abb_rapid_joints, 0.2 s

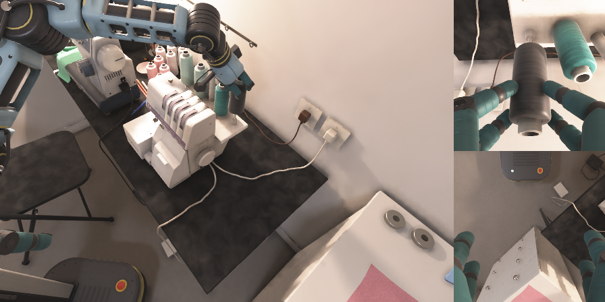R joints 139 4 -84 64 134 -115 -16, 347 28 487, 0 0 -100, 0 100 0, 112, tips 19 -66 131, 19 66 131, -19 66 131, -19 -66 131. L joints -24 130 12 74 -71 62 133, 554 570 308, 38 34 -86, -67 74 0, 24, tips 19 21 130, 19 -19 130, -19 -23 131, -19 24 131. Torso joints 605. Camera 538 48 734, 1 58 -82, 99 8 7
T_ROB_R: MoveAbsJ [138.6,3.5,-84.3,64.3,133.8,-115.2,-16.4], vmax, fine, tool0;
T_ROB_R: g_MoveTo 111.7;
T_ROB_R: Set_thumb [18.6,-65.8,131.2];
T_ROB_R: Set_index [18.6,65.7,131.2];
T_ROB_R: Set_middle [-18.6,65.7,131.2];
T_ROB_R: Set_ring [-18.6,-65.7,131.2];
T_ROB_L: MoveAbsJ [-23.5,129.6,11.5,73.9,-71.0,61.6,132.8], vmax, fine, tool0;
T_ROB_L: g_MoveTo 24.0;
T_ROB_L: Set_thumb [18.5,20.8,129.6];
T_ROB_L: Set_index [18.6,-19.4,130.1];
T_ROB_L: Set_middle [-18.6,-22.7,130.6];
T_ROB_L: Set_ring [-18.6,24.1,130.8];
Set_torso [605.1];

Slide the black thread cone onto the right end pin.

T_ROB_R: MoveAbsJ [138.7,3.5,-84.3,64.3,133.8,-115.2,-16.4], vmax, fine, tool0;
T_ROB_L: MoveAbsJ [-24.2,128.1,9.4,77.4,-73.3,57.7,135.7], vmax, fine, tool0;
T_ROB_L: g_MoveTo 9.2;
T_ROB_L: Set_thumb [18.0,14.4,127.6];
T_ROB_L: Set_index [19.6,-6.8,125.4];
T_ROB_L: Set_middle [-17.6,-4.0,123.9];
T_ROB_L: Set_ring [-18.6,5.3,124.5];
